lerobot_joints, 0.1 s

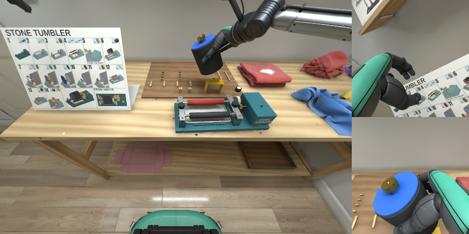R joints 124 46 -105 91 69 -44 91, 715 -130 179, 29 52 -80, 93 -36 10, 96, tips 15 -12 123, 21 103 125, 3 98 125, -13 97 122, -28 97 106. L joints 145 76 -94 114 64 -73 49, 575 335 352, 48 9 -87, -86 -15 -49, 38, tips 15 -20 125, 24 -73 125, 6 -73 125, -10 -40 66, -21 -39 59. Torso joints 143. Base. Head 0 34. Camera 202 0 374, 65 0 -76, 0 -100 0
{"right_j1.pos": 124.4, "right_j2.pos": 45.8, "right_j3.pos": -104.6, "right_j4.pos": 91.0, "right_j5.pos": 68.5, "right_j6.pos": -43.8, "right_j7.pos": 90.6, "right_grip.pos": 100, "right_thumb_x.pos": 15.0, "right_thumb_y.pos": -12.0, "right_thumb_z.pos": 122.6, "right_index_x.pos": 20.6, "right_index_y.pos": 103.4, "right_index_z.pos": 125.0, "right_middle_x.pos": 3.4, "right_middle_y.pos": 98.0, "right_middle_z.pos": 125.4, "right_ring_x.pos": -13.0, "right_ring_y.pos": 96.6, "right_ring_z.pos": 121.8, "right_little_x.pos": -27.7, "right_little_y.pos": 96.7, "right_little_z.pos": 105.8, "left_j1.pos": 145.4, "left_j2.pos": 75.6, "left_j3.pos": -94.1, "left_j4.pos": 114.1, "left_j5.pos": 63.7, "left_j6.pos": -73.1, "left_j7.pos": 49.0, "left_grip.pos": 40, "left_thumb_x.pos": 14.8, "left_thumb_y.pos": -20.3, "left_thumb_z.pos": 124.7, "left_index_x.pos": 23.7, "left_index_y.pos": -73.4, "left_index_z.pos": 125.1, "left_middle_x.pos": 6.2, "left_middle_y.pos": -73.3, "left_middle_z.pos": 125.3, "left_ring_x.pos": -9.5, "left_ring_y.pos": -40.2, "left_ring_z.pos": 66.4, "left_little_x.pos": -21.0, "left_little_y.pos": -38.8, "left_little_z.pos": 59.2, "t1.pos": 142.6, "forward.pos": 0.0, "left.pos": 0.0, "turn_left.pos": 0.0, "pan.pos": 0.1, "tilt.pos": 34.4}

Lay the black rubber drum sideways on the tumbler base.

{"right_j1.pos": 128.2, "right_j2.pos": 45.6, "right_j3.pos": -105.2, "right_j4.pos": 95.8, "right_j5.pos": 70.0, "right_j6.pos": -52.7, "right_j7.pos": 85.1, "right_grip.pos": 86, "right_thumb_x.pos": 16.1, "right_thumb_y.pos": 31.9, "right_thumb_z.pos": 123.5, "right_index_x.pos": 20.5, "right_index_y.pos": 75.5, "right_index_z.pos": 129.6, "right_middle_x.pos": 4.2, "right_middle_y.pos": 80.9, "right_middle_z.pos": 125.2, "right_ring_x.pos": -12.5, "right_ring_y.pos": 89.7, "right_ring_z.pos": 122.6, "right_little_x.pos": -27.7, "right_little_y.pos": 96.8, "right_little_z.pos": 105.7, "left_j1.pos": 145.4, "left_j2.pos": 75.7, "left_j3.pos": -94.1, "left_j4.pos": 114.2, "left_j5.pos": 63.7, "left_j6.pos": -73.1, "left_j7.pos": 49.0, "left_grip.pos": 39, "left_thumb_x.pos": 14.7, "left_thumb_y.pos": -20.4, "left_thumb_z.pos": 124.7, "left_index_x.pos": 23.7, "left_index_y.pos": -73.4, "left_index_z.pos": 125.1, "left_middle_x.pos": 6.2, "left_middle_y.pos": -73.6, "left_middle_z.pos": 125.3, "left_ring_x.pos": -9.6, "left_ring_y.pos": -40.3, "left_ring_z.pos": 66.4, "left_little_x.pos": -20.8, "left_little_y.pos": -38.8, "left_little_z.pos": 59.2, "t1.pos": 142.9, "forward.pos": 0.0, "left.pos": 0.0, "turn_left.pos": 0.0, "pan.pos": 0.0, "tilt.pos": 34.4}
